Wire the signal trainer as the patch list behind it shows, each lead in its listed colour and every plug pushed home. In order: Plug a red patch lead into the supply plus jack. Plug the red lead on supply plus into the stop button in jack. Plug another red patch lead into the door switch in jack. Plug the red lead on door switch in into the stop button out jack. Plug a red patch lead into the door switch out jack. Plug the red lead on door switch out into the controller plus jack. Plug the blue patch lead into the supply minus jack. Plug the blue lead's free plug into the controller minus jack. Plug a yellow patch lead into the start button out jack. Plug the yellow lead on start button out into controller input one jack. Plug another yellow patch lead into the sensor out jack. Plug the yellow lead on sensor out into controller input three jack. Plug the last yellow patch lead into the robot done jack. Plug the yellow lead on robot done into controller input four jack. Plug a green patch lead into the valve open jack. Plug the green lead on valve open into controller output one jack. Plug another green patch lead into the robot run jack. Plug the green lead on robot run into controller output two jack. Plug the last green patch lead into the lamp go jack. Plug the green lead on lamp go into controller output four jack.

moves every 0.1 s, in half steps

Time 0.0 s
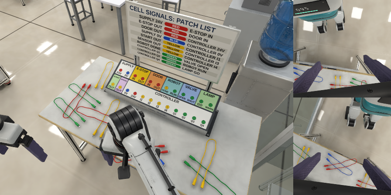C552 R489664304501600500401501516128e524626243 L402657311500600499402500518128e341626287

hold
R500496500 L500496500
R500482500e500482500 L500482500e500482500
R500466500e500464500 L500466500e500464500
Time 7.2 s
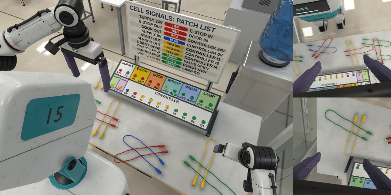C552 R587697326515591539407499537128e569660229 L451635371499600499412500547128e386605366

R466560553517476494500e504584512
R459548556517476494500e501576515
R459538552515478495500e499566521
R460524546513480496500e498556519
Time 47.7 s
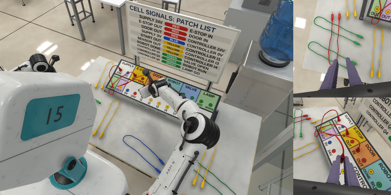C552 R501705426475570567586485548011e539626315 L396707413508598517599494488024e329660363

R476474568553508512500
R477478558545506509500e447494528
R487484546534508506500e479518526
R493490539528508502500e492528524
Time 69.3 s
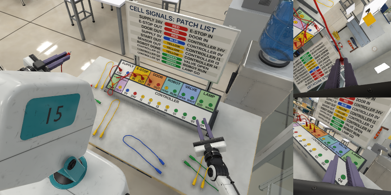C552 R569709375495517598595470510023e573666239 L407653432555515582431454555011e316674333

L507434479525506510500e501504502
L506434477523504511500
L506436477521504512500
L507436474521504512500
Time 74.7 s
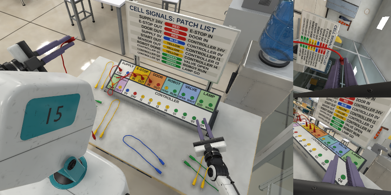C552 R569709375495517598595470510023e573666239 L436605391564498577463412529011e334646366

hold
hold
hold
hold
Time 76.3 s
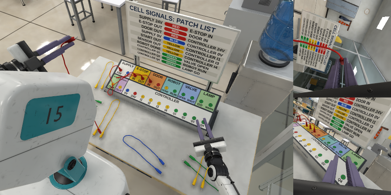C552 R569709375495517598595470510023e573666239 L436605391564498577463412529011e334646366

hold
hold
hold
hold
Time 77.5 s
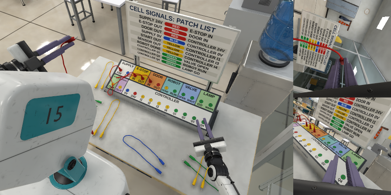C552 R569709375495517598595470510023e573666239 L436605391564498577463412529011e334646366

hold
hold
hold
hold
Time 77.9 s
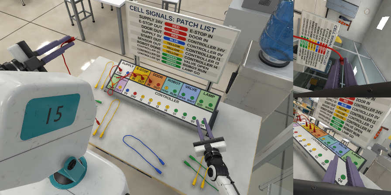C552 R569709375495517598595470510023e573666239 L436605391564498577463412529011e334646366

hold
hold
hold
hold
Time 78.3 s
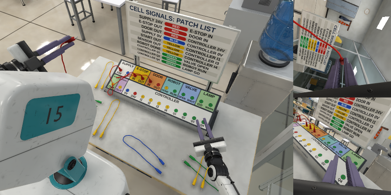C552 R569709375495517598595470510023e573666239 L436605391564498577463412529011e334646366

hold
hold
hold
hold
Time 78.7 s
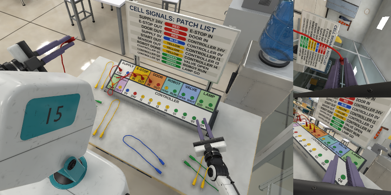C552 R569709375495517598595470510023e573666239 L436605391564498577463412529011e334646366

hold
hold
hold
hold
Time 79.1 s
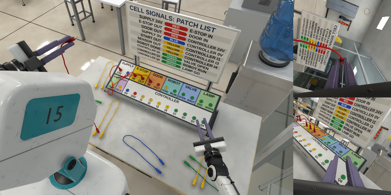C552 R569709375495517598595470510023e573666239 L436605391564498577463412529011e334646366

hold
hold
hold
hold
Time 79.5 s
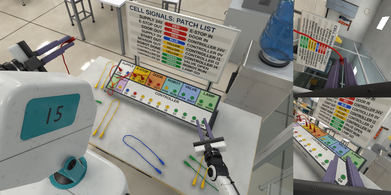C552 R569709375495517598595470510023e573666239 L436605391564498577463412529011e334646366

hold
hold
hold
hold
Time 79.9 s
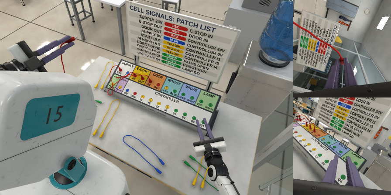C552 R569709375495517598595470510023e573666239 L436605391564498577463412529011e334646366

hold
hold
hold
hold
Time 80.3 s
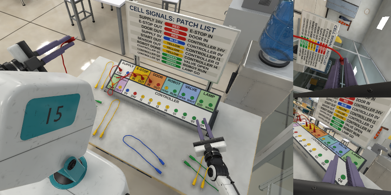C552 R569709375495517598595470510023e573666239 L436605391564498577463412529011e334646366

hold
hold
hold
hold
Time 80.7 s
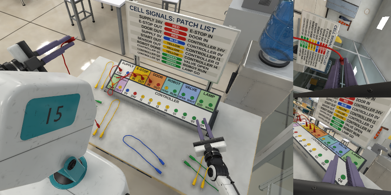C552 R569709375495517598595470510023e573666239 L436605391564498577463412529011e334646366

hold
hold
hold
hold
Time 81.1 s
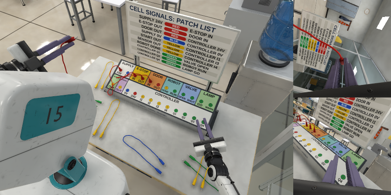C552 R569709375495517598595470510023e573666239 L436605391564498577463412529011e334646366

hold
hold
hold
hold
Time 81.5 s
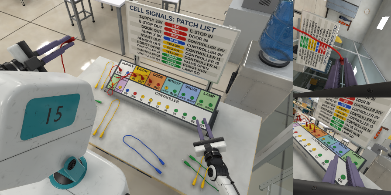C552 R569709375495517598595470510023e573666239 L436605391564498577463412529011e334646366

hold
hold
hold
hold
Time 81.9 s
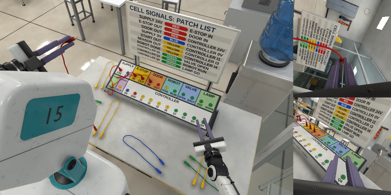C552 R569709375495517598595470510023e573666239 L436605391564498577463412529011e334646366

hold
hold
hold
hold
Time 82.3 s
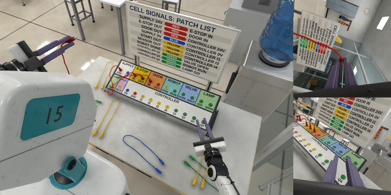C552 R569709375495517598595470510023e573666239 L436605391564498577463412529011e334646366

hold
hold
hold
hold
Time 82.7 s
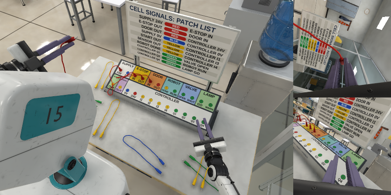C552 R569709375495517598595470510023e573666239 L436605391564498577463412529011e334646366

hold
hold
hold
hold
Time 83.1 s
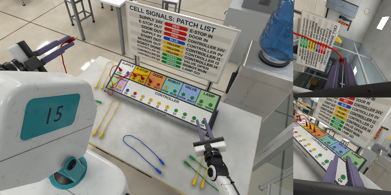C552 R569709375495517598595470510023e573666239 L436605391564498577463412529011e334646366

hold
L530492492501500502500
L560486482502500504500
L582496473503500510500
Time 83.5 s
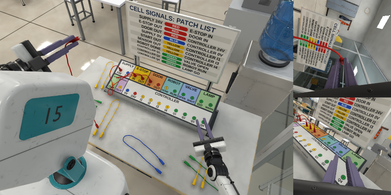C552 R569709375496517598595470510023e573666239 L442603389564499577464411529011e340640370

L592512466506500517500
L599534462510500529500e603416523
L601556466512500539500e605424513
L585580483516500546500e592450510
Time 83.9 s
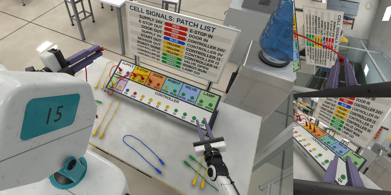C552 R569709375496517598595470510023e573666239 L464610382563507577484404522011e362622375

L567596505518502549500e571476514
L548606530516502550500e552500519
L537612548516502550500e539514521
L529612559516502550500
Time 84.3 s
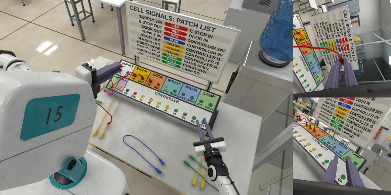C552 R569709375496518598595470510023e573666239 L476633387558520579521403509011e375620379

L525606564516500550500
L536596569516500550500
L553586576516500550500
L560582577517500552500e575504508
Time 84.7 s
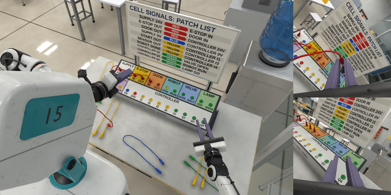C552 R569709375496518598595470510023e573666239 L485655403548531582557418498011e386625384

L560582577519502551500e581506502
L560586573518502549500
L559592569516502550500
L559596569517502552500
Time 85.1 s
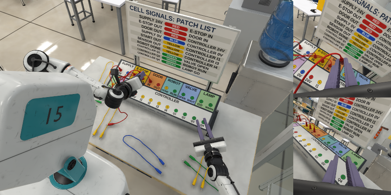C552 R569709375496518598595470510023e573666239 L499675419535537586584447489011e406628384

L560598566518502549500
L557600561515500544500
L552598555511500537500e593562481
L547594550508502525500e572564482
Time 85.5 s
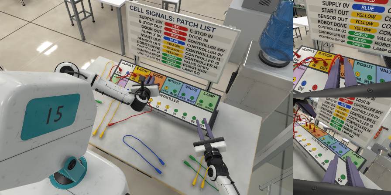C552 R570709375496518598595470510023e573666239 L511697433521537591597481485011e428640381

L542586549504502513500
L532574538503502505500
L521558525e514564502
L511532513e503544505
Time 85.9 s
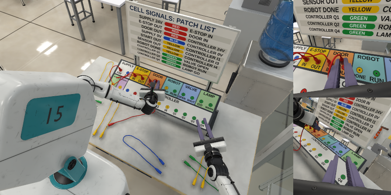C552 R570709375496518598595470510023e573666239 L518714441520535591598489483011e437655379

hold
hold
hold
hold
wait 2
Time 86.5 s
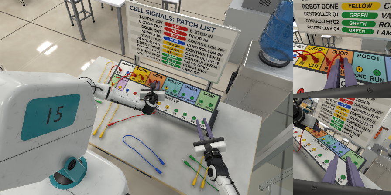C552 R569709375495517598595470510023e573666239 L519715442520535591598488483011e437657380

hold
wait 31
L500502500
L504506503
L505510506
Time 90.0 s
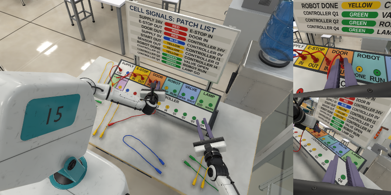C552 R569709375495517598595470510023e573666239 L519716442520536591598488483011e437658380

L505512506
L504512509
L504518509
L504524509
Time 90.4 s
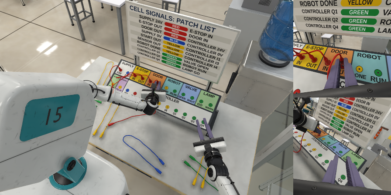C552 R569708375496517598595470510023e573666239 L520718443520534592598488484011e439660379

Re500498500 L506540513e505536497
L510546515e504550498
L508542512
L505534511
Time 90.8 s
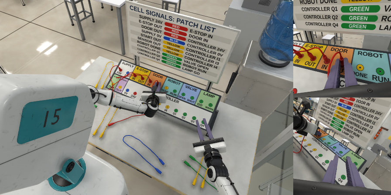C552 R569708375496517598595469510023e573666239 L520721445519532593598488484011e440667378

L504520504
L502506499
L502504499
L502504499
